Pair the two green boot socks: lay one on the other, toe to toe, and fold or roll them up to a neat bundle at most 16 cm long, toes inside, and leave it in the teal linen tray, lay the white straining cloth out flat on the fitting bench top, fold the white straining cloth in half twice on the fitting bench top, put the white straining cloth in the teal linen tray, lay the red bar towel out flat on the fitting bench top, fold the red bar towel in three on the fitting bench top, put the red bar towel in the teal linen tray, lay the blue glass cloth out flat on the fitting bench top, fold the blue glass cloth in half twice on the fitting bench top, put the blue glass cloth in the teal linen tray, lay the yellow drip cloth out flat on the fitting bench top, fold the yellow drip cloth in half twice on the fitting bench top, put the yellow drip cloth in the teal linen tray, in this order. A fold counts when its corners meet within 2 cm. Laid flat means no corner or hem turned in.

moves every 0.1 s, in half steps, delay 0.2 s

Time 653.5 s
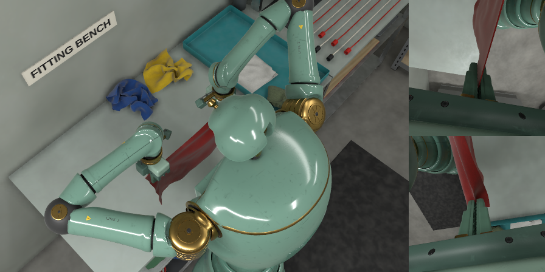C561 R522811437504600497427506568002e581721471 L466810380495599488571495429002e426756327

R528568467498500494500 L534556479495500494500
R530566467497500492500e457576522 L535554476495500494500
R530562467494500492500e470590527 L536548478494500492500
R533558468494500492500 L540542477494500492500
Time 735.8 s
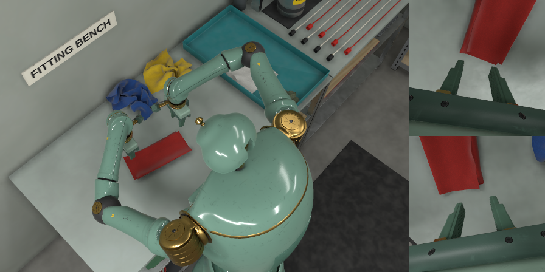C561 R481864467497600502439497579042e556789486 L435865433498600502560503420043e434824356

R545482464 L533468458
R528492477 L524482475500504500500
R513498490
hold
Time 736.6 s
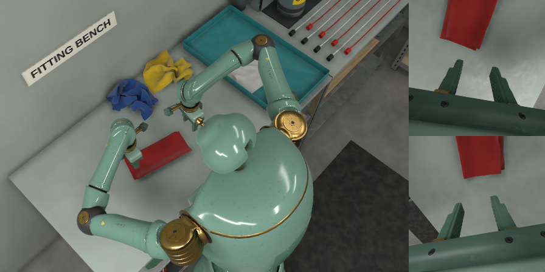C561 R493856458499600500439499579045e563782487 L441856420499600501559502419046e427817346

L493532538500506500506
L492538543503508500500
L492544546503510500497
L496546538501510502500
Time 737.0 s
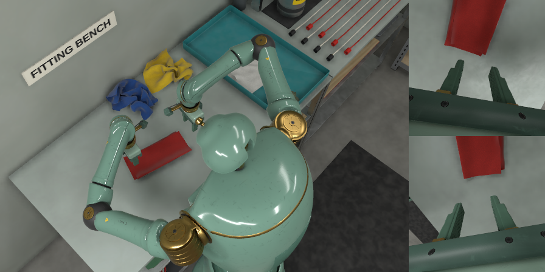C561 R493856458499600500438499579045e563782487 L439862426499600500556500417040e431821351

L501548532501512502500
L505548526504512502500
L511548524507510502497
L516544521507508502500
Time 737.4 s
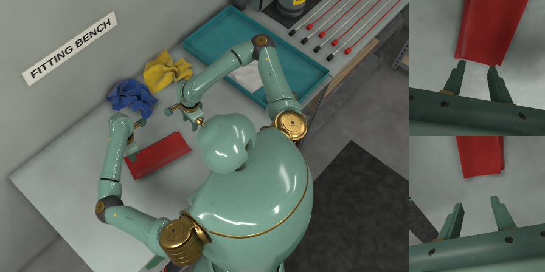C561 R493856458499600500438499579045e563782487 L435874435500600498551498414037e438828359

L519536518
L520524517508508501500
L524510515
L525492514
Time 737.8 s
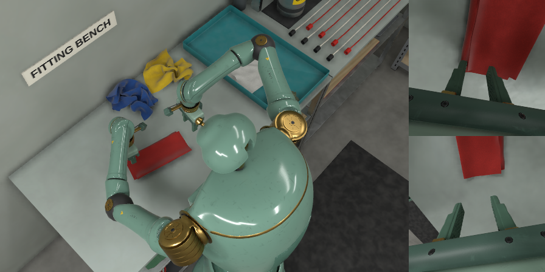C561 R493856458499600500438499579045e563782487 L434887438500600496549497413034e444833362

hold
L532472516
hold
hold
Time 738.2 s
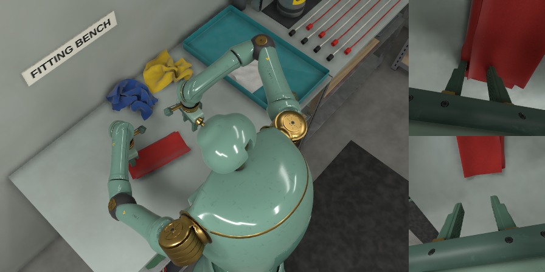C561 R493856458499600500438499579045e563782487 L432893438500600496550496413034e445834363

hold
hold
L535470516
L535472516
hold
L535472516
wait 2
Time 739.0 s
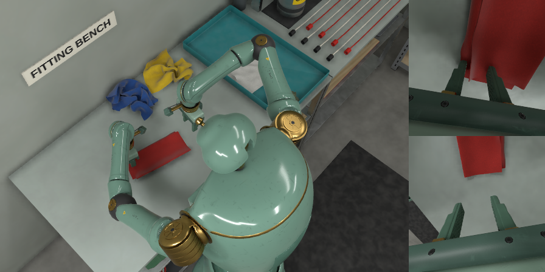C561 R493856458499600500438499579045e563782487 L432893438500600496550497414034e445835363

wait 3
L533468518513510500500
L533464518514510502497
L531460522514512502496
L531460524512512503500
L529464526
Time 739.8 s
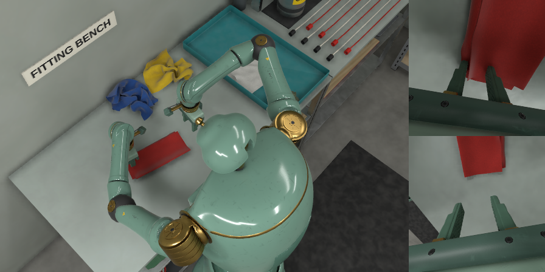C561 R493856458499600500438499579045e563782487 L432893438500600498550498414030e445835362

L532470526511510502500
L534474525513510500500
L536476521
L535474516
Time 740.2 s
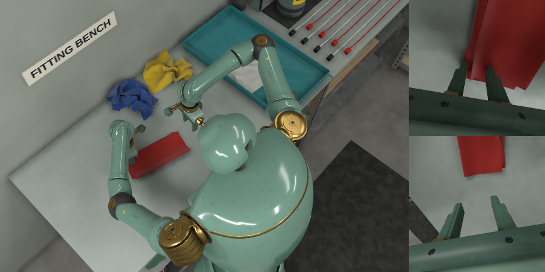C561 R493856458499600500438499579045e563782487 L432892440499600498550499413030e445834363

hold
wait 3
L534470519
hold
L536470518
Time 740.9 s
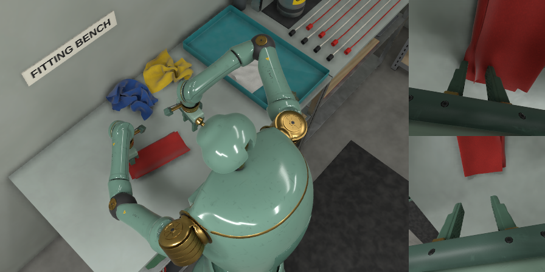C561 R493856458499600500438499579045e563782487 L432893440499600499550499413030e446834363

hold
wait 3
L534470519511510502497
hold
L536470521513512500497
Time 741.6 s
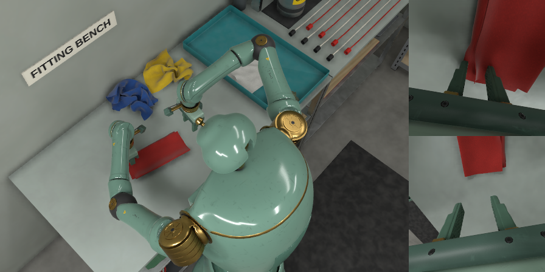C561 R493856458499600500438499579045e563782487 L432893440499600498550499413030e446834364

L535470524
L535470524510510500497
L535470524
L535470524513510500497
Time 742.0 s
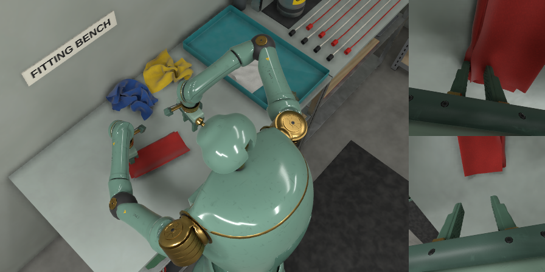C561 R493856458499600500438499579045e563782487 L431893440499600498549499413022e446834364

L536468525
hold
hold
hold
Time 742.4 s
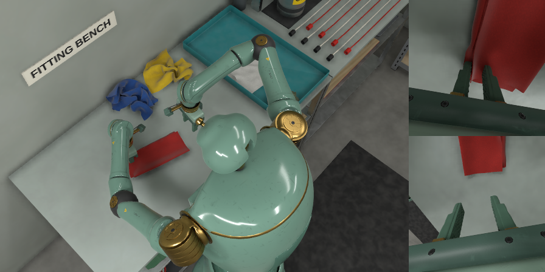C561 R493856458499600500438499579045e563782487 L431893441500600498549498413020e447833365

R500502497500500500503 L537466522
R492512503499504498500 L536456521513508500505
R484522509500510497504 L533444520514508502509
R478528514500514497500 L530428517514508502500
R475530514502514499500 L528414511512508503513
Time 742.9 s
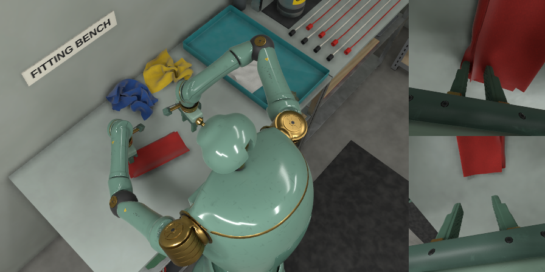C561 R491858459500600500440500580053e562783487 L431892441500600498550498414029e446833365

R477532512502508499500 L533408500
R477532512500502500504 L537408490511506502511
R482528509 L538416477510506503500
R486522505 L538426471508506504505
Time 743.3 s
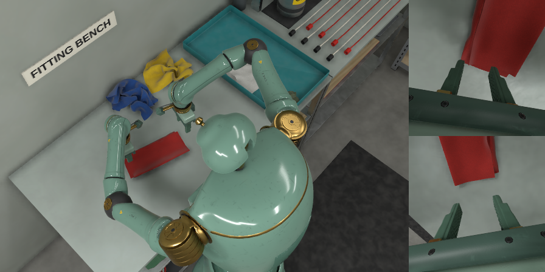C561 R486864462501600500446501584057e556786486 L430881438499600499551500414053e443831363

R493514500 L535440474
R498508497 L533452480
R501504494 L528466491
R504502495500498500504
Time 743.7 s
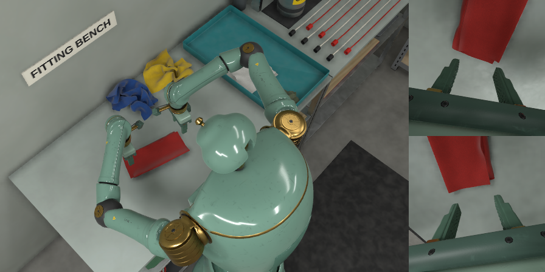C561 R482868464501600500447501585057e553789485 L432871432497600500552502415058e436828356

R505500494
R507500492502498499497
hold
hold
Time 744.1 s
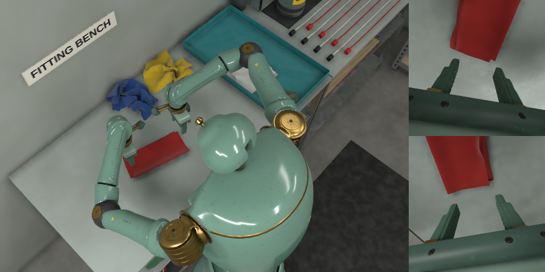C561 R482869464501600500447501585059e553790485 L434869431498600501551502414058e435827354

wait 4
L514488502
hold
hold
hold
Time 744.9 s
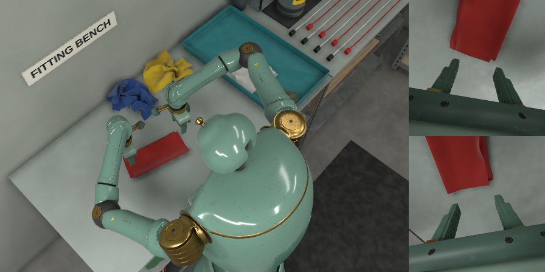C561 R482869464501600500447500585058e553789485 L434870431498600501551502414058e435827354

L513488500508504497505
L507490500511504492504
L500494497516506485500
L498498497520506480500
L496500495523506478503
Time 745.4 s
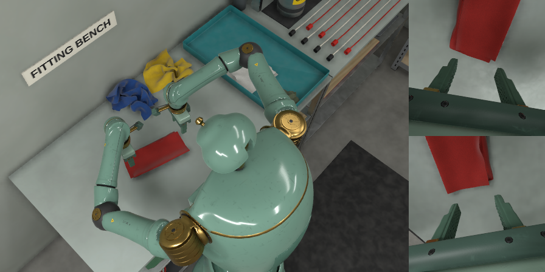C561 R482869464501600500447500585058e553789485 L433870430501600503551502414063e435828353

L495496496525506476506
L492492496525508476500
L493490498526508475503
L491486502526510475500
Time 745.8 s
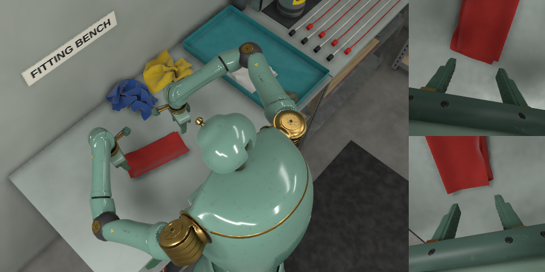C561 R482869464501600500447500585058e553789485 L428873429519597515551503414068e435834345

L492480506526510478503
L497476510528510481500
L503472510528512487500
L508464511525512494500
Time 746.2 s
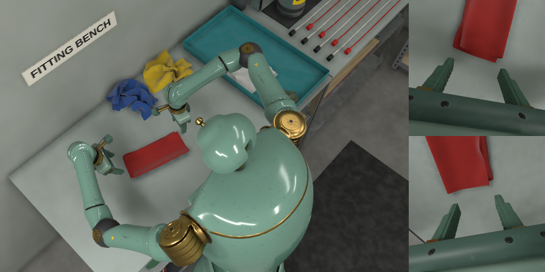C561 R482869464501600500447500585058e553789485 L422876427540588526551502414074e435836342

L514458515524512499500
hold
L524454519516512511504
L526452521
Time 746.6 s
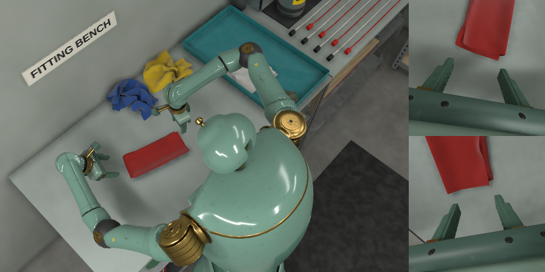C561 R482869464501600500447500585058e553789485 L418878425552578534552503415074e436837342

L527450522516514511497
L527450522
hold
hold
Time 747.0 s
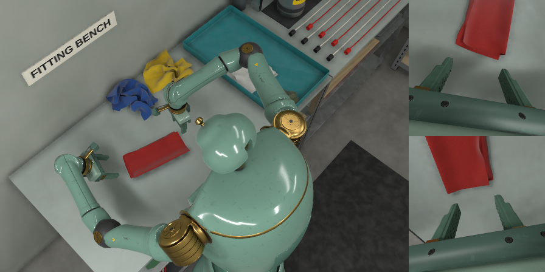C561 R482869464501600500447500585058e553789485 L418879425553578534552502415075e436837342

hold
hold
hold
L530448523
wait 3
L533452528513512518497
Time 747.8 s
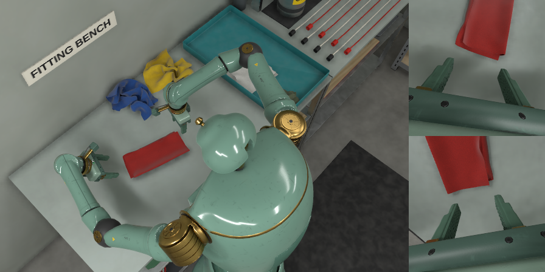C561 R482869464501600500447500585058e553789485 L418878425553577534552502415075e436837342

L538454534508512524497
L542454543504514529497
L545456549501514532497
L549460551496514535497
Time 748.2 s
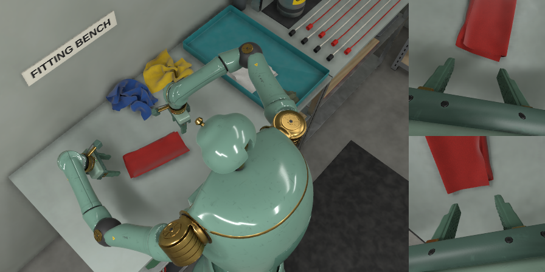C561 R482869464501600500447500585058e553789485 L419879427549582531552502414070e436837343

L549462551493514538497
L549462548493514538497
L549464545494514535497
L551466541492514533497
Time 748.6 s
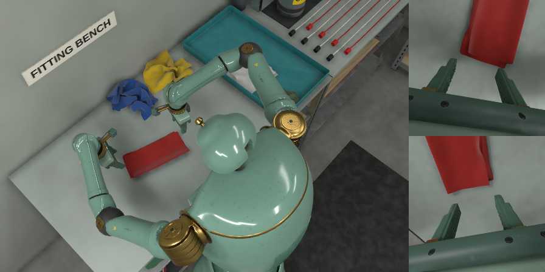C561 R482869464501600500447500585058e553789485 L423879434532593518549500413064e437834351

L553470540492512533497
L553482547494512529497
L555496549498510524497
L551506541503510518497
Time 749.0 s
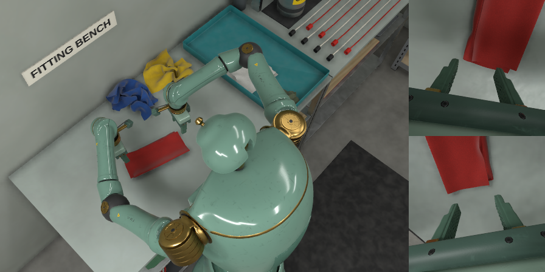C561 R482869464501600500447500585058e553789485 L427880440511599503547497412058e441830361

L545506534508512514497
L542496526512512509497
L542486523514510505497
L542472523516510501497
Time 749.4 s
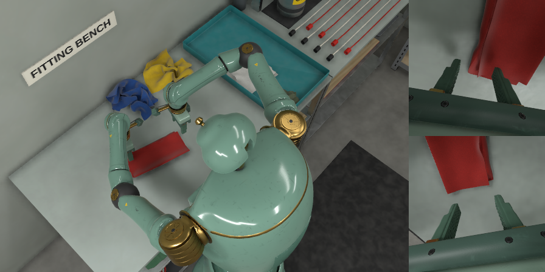C561 R482869464501600500447500585058e553789485 L429889444500600495546496411052e448829370

L544462525516510501497
L545456526517510502497
L549452528517512502497
L549452528517512502497
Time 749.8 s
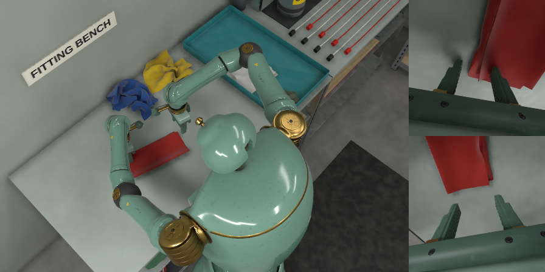C561 R482869464501600500447500585058e553789485 L428893444500600494547495412046e449830371

L547452530517512500497
L546452528517512500497
L549452528517512502497
L549452528517510502497
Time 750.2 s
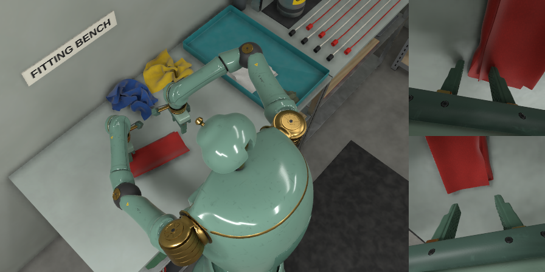C561 R482869464501600500447500585058e553789485 L428893444501600495547495412040e449830371

L547452530517510502497
L547452530516512501497
L549454528
L549454528
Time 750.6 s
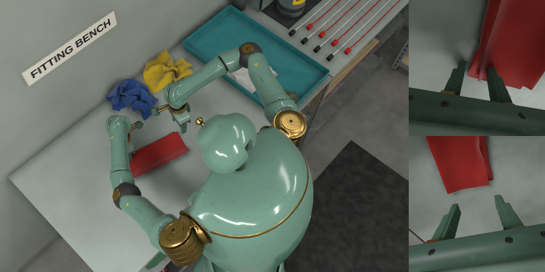C561 R482869464501600500447500585058e553789485 L429892444500600495547495412034e449830370

L549456528
hold
L547456530
hold
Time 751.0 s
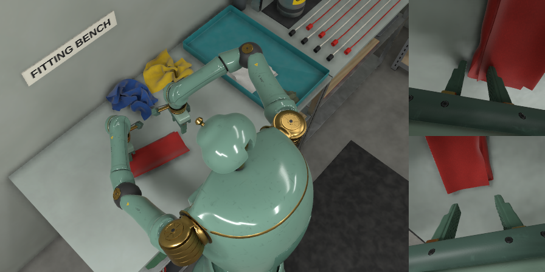C561 R482869464501600500447500585058e553789485 L429893443500600494547495412034e449830371

L550454530
L550456530
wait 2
L549454528518512501496
L548454531
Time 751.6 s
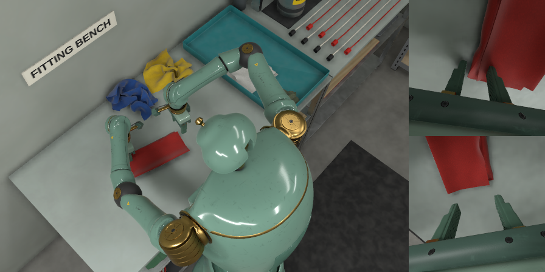C561 R482869464501600500447500585058e553789485 L429893444500600494547494412034e450830371

L548454534517510502496
L549454535516510501500
L548456531514510499497
L548452531516512501500
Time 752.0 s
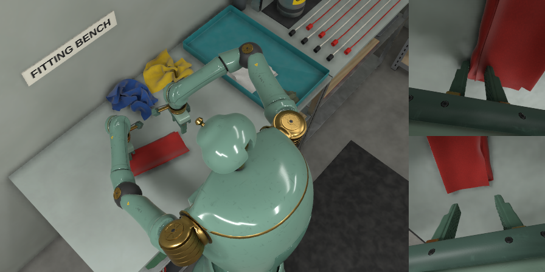C561 R482869464501600500447500585058e553789485 L429893444500600494547495412027e450830372

L547452530518512504497
hold
hold
hold
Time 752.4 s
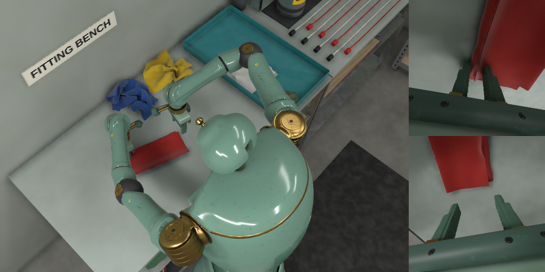C561 R482869464501600500447500585058e553789485 L428893444501600493546493412021e451829373

L548442534518512501497
L548430537520510500515
L552410543524512502504
L544408529522510503506
